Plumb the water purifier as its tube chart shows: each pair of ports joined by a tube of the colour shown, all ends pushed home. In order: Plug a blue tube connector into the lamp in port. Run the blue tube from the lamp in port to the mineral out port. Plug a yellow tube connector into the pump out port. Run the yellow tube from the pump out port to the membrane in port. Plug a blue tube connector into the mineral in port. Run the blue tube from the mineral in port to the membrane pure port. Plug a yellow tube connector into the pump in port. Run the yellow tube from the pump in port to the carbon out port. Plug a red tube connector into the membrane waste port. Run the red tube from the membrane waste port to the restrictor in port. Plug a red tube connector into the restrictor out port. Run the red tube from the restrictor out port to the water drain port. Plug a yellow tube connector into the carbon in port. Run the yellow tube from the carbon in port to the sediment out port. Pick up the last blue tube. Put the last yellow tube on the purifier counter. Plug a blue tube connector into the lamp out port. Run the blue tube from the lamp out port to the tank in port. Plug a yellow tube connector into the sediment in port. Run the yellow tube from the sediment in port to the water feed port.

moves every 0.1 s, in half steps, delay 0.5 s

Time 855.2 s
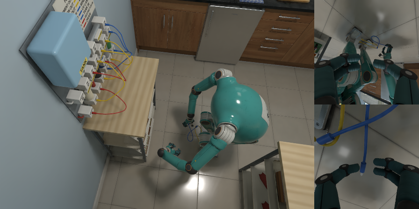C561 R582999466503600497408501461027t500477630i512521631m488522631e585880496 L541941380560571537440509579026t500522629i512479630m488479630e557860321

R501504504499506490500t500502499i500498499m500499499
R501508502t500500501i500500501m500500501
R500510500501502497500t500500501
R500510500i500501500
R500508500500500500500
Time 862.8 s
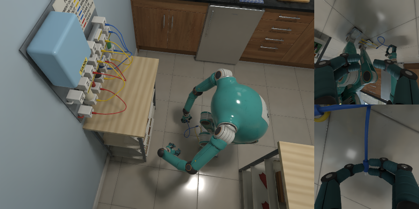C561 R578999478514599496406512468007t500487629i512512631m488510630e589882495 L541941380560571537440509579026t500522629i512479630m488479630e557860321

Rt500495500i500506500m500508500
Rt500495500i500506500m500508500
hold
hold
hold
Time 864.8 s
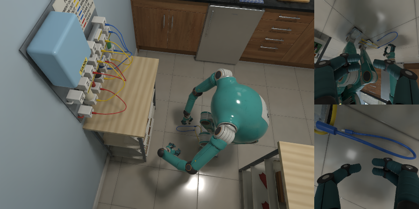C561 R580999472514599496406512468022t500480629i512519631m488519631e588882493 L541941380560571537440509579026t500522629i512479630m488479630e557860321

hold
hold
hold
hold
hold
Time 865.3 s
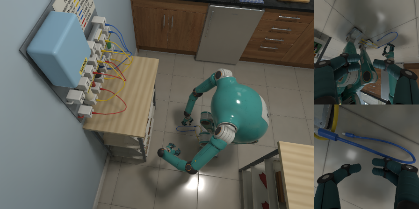C561 R581999470514599496406512468022t500480629i512519631m488519631e588882492 L541941380560571537440509579026t500522629i512479630m488479630e557860321

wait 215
R498492501501504502500t500501500
R499484503501510502500i500499500m500499500
R501476504501514502500e466476529
R503472501501518504500
R503470503504526505500
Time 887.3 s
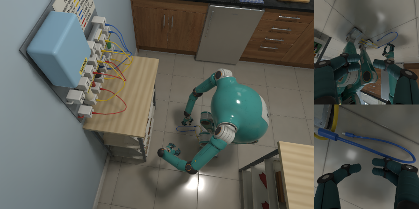C561 R581999470514599496406512468022t500480629i512519631m488519631e588882492 L541941380560571537440509579026t500522629i512479630m488479630e557860321

R503472501504532505500
R500480500504532505500
R502488499503532503500
R501490497501534504500
R501492497503534503500
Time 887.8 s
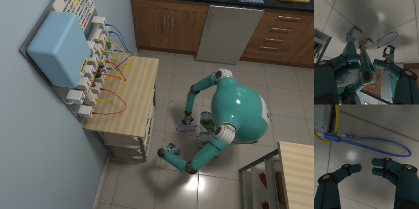C561 R581999471511599495403509480020t500481629i512518631m488518630e581876500 L541941380560571537440509579026t500522629i512479630m488479630e557860322

R503494497503532503500
R505494496503532501500
R504496494503532501500e513504508
R504496494503534503500
R506496494503534503500t500502499i500498499m500498499
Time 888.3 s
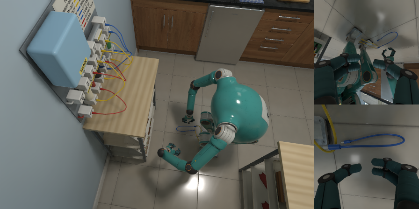C561 R581999471505600496401506511020t500481629i512518631m488518630e585876508 L541941380560571537440509579026t500522629i512479630m488479630e558860322

R507498495503532501500t500499500i500499500m500500501
R504498494501532502500t500502499i500498499m500499499
R506498494501532502500t500500501i500500501m500500501
R506500494503532501500e516508498
R506500492503532501500t500499500
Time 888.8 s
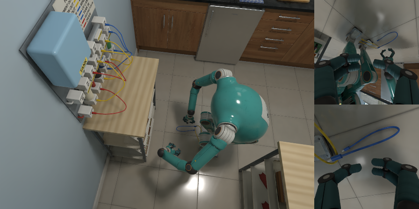C561 R582999469502600498409503542020t500481629i512518631m488518630e590878510 L541941380560571537440509579026t500522629i512479630m488479630e557860321

R504500494503532501500t500501500m500499500
R506500494503534501500
R506502494501534502500t500501500
R508502493501532502500e518508496
R508502493500532500500
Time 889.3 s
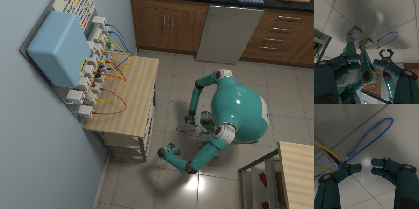C561 R583998468501600499427501568019t500482630i512517631m488517631e596880511 L541941380560571537440509579026t500522629i512479630m488479630e557860321

R506504492500532500500
R508504493502534499500
R510504492502534499500i500499500
R510504492501532502500
R510506492501532502500
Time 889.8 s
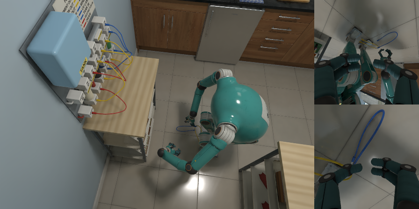C561 R585999466500600501452499587017t500482629i512517631m488517631e601882510 L541941380560571537440509579026t500522629i512479630m488479630e557860321

R513508489500532500500
R515510488500532500500e536512483
R520514491501528502500e544514476
R520520491501522502500e542514470
R513526493500516500500
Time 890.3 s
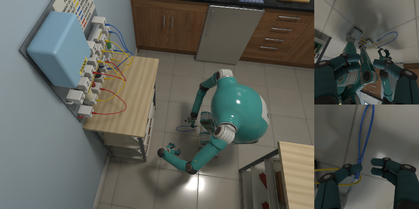C561 R588999464500600501482499598017t500483629i512517631m488517631e608885507 L541941380560571537440509579026t500522629i512479630m488479630e557860321

R508526497500510500500e514510467
R502518499
R502512499
R499506498500502500500
R500502500
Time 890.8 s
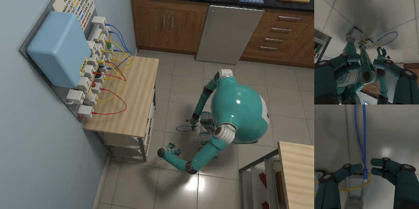C561 R592999461500600501508499600017t500483629i512516631m488517631e617888500 L541941380560571537440509579026t500522629i512479630m488479630e558860321

hold
hold
hold
hold
hold
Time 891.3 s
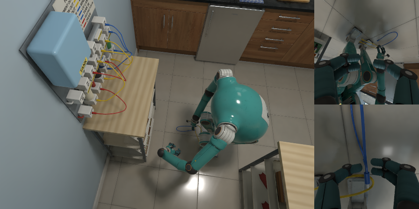C561 R593999461500600501511499599017t500483629i512516631m488517631e618889496 L541941380560571537440509579026t500522629i512479630m488479630e557860322

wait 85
Ri500499500
Rt500502499i500497499m500498499
Rt500503500i500496500m500496500
Rt500505500i500495500m500495500
Ri500495500m500495500
Rt500504500i500495500m500495500
Rt500503500i500495500m500495500
Rt500503500i500495500m500495500
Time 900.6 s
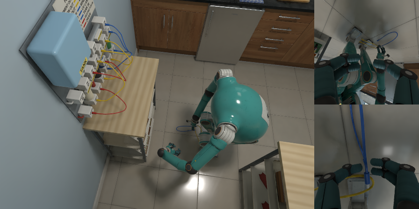C561 R593999461500600501511498599014t500484629i512514631m488515630e618889496 L541941380560571537440509579026t500522629i512479630m488479630e557860322

Rt500504500i500495500m500495500
Rt500504500i500495500m500500499
Rt500505500i500494500m500501500
Rt500501499i500498499m500498499
R499500498t500503497i500496497m500495499
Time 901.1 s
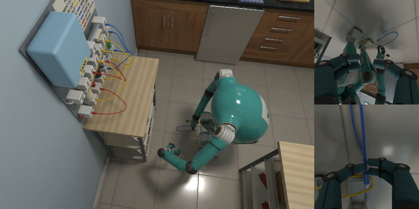C561 R593999461500600501511498599002t500489630i512507631m488509631e618889496 L541941380560571537440509579026t500522629i512479630m488479630e557860322

Rt500505496i500495496m500494498
Rt500504497i500496497m500496499
hold
hold
hold
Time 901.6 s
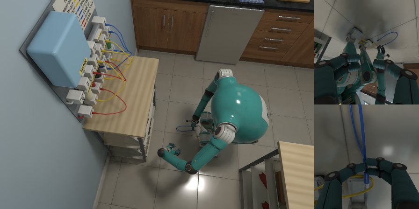C561 R593999461500600502511498599000t500490631i512506632m488507631e618889497 L541941380560571537440509579026t500522629i512479630m488479630e557860322

hold
hold
hold
hold
Rt500505497
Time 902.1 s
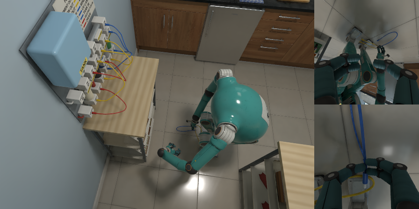C561 R593999461500600501511498599000t500490631i512506632m488506631e618889496 L541941380560571537440509579026t500522629i512479630m488479630e557860322

Rm500497498
hold
Ri500495497
Rm500496498
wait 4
Rt500506496
hold
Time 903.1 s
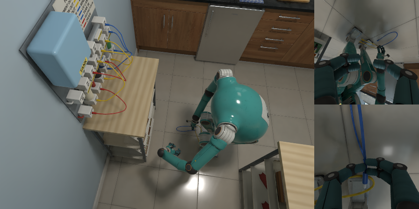C561 R593999461500600501511498599000t500490631i512506632m488506631e618889496 L541941380560571537440509579026t500522629i512479630m488479630e557860322

hold
hold
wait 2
Ri500494497
Rm500495498
hold
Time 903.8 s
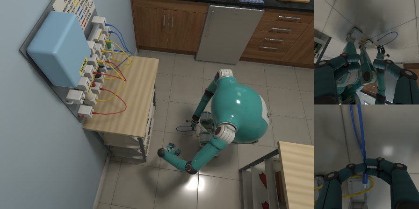C561 R593999461500600501511498599000t500490631i512506632m488506631e618889496 L541941380560571537440509579026t500522629i512479630m488479630e557860322

Rt500507496
Ri500494496
hold
Rm500495497
Rt500507495
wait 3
